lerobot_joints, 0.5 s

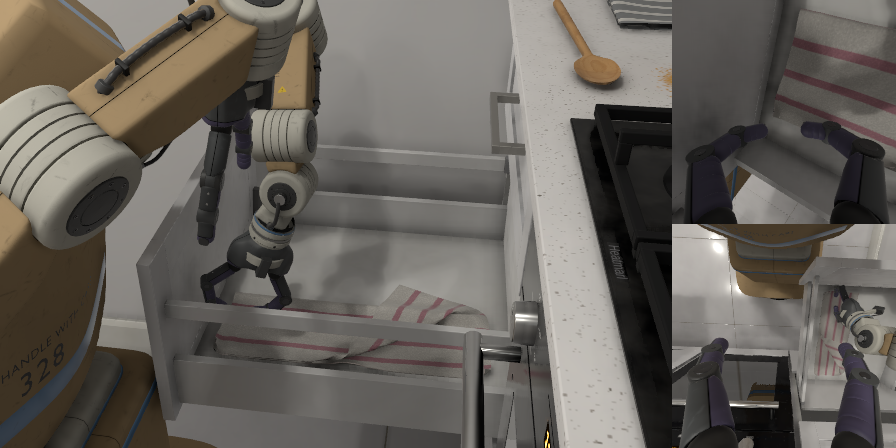R joints 164 -17 -114 47 56 116 -151, 327 44 834, -12 0 -99, 0 100 0, 126, tips 0 -74 146, 0 74 147. L joints -39 143 57 138 -58 27 25, 262 238 501, -36 -6 -93, 88 31 -36, 34, tips 0 26 130, 0 -25 131. Torso joints 59. Camera 543 -623 1245, -13 83 -55, 99 15 0
{"right_j1.pos": 163.7, "right_j2.pos": -17.3, "right_j3.pos": -114.1, "right_j4.pos": 46.6, "right_j5.pos": 56.1, "right_j6.pos": 115.7, "right_j7.pos": -151.5, "right_grip.pos": 100, "right_thumb_x.pos": 0.0, "right_thumb_y.pos": -74.4, "right_thumb_z.pos": 146.1, "right_index_x.pos": 0.0, "right_index_y.pos": 73.6, "right_index_z.pos": 146.7, "left_j1.pos": -38.6, "left_j2.pos": 142.8, "left_j3.pos": 56.7, "left_j4.pos": 137.7, "left_j5.pos": -57.9, "left_j6.pos": 27.0, "left_j7.pos": 25.0, "left_grip.pos": 27, "left_thumb_x.pos": 0.0, "left_thumb_y.pos": 25.9, "left_thumb_z.pos": 130.3, "left_index_x.pos": 0.0, "left_index_y.pos": -24.9, "left_index_z.pos": 130.7, "t1.pos": 59.0}

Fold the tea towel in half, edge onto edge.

{"right_j1.pos": 163.7, "right_j2.pos": -17.3, "right_j3.pos": -114.1, "right_j4.pos": 46.6, "right_j5.pos": 56.1, "right_j6.pos": 115.7, "right_j7.pos": -151.5, "right_grip.pos": 100, "right_thumb_x.pos": 0.0, "right_thumb_y.pos": -74.4, "right_thumb_z.pos": 146.1, "right_index_x.pos": 0.0, "right_index_y.pos": 73.6, "right_index_z.pos": 146.8, "left_j1.pos": -35.9, "left_j2.pos": 142.3, "left_j3.pos": 58.6, "left_j4.pos": 132.0, "left_j5.pos": -66.4, "left_j6.pos": 31.5, "left_j7.pos": -0.7, "left_grip.pos": 27, "left_thumb_x.pos": 0.0, "left_thumb_y.pos": 25.4, "left_thumb_z.pos": 130.1, "left_index_x.pos": 0.0, "left_index_y.pos": -24.5, "left_index_z.pos": 130.5, "t1.pos": 58.9}
